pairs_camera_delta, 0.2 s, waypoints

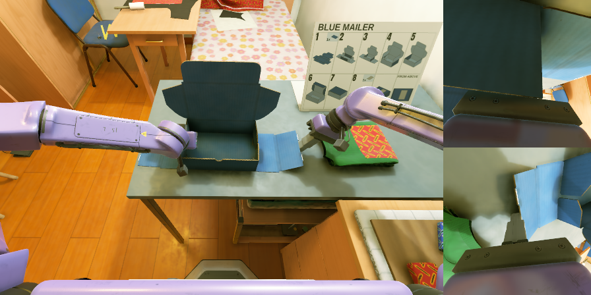R 262 -5 665, -45 50 74, -89 -29 -35, 0. L -118 -26 687, 3 -4 100, -100 -3 3, 7. Base. Head 0 55. Camera 572, 0 -58 -82

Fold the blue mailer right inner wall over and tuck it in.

R: position x=-19 y=-9 z=-9 rotation rx=-0.1 ry=-2.7 rz=+1.7 | L: position x=+0 y=+3 z=+8 rotation rx=+0.3 ry=-0.1 rz=+0.2 grip=-7
